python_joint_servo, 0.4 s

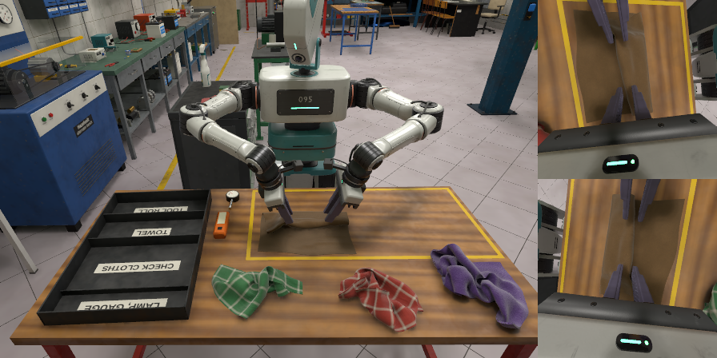R joints 94 26 -99 77 -62 81 -41, 482 -71 883, -24 29 -93, 97 0 -25, 21. L joints 93 25 -96 78 -64 81 -38, 478 57 884, -24 -29 -93, -97 0 25, 21. Torso joints 307. Base. Camera 1299 -106 1535, -85 -2 -53, -1 100 -2
right.servo_j([1.646, 0.461, -1.722, 1.339, -1.090, 1.412, -0.718])
right.gripper.move(0.021)
left.servo_j([1.624, 0.441, -1.679, 1.353, -1.126, 1.419, -0.667])
left.gripper.move(0.021)
torso.move(0.307)
base.move(0.000, 0.000, 0.000)

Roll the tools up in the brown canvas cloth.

right.servo_j([1.614, 0.392, -1.721, 1.185, -1.090, 1.438, -0.798])
right.gripper.move(0.004)
left.servo_j([1.598, 0.392, -1.691, 1.228, -1.115, 1.432, -0.745])
left.gripper.move(0.005)
torso.move(0.309)
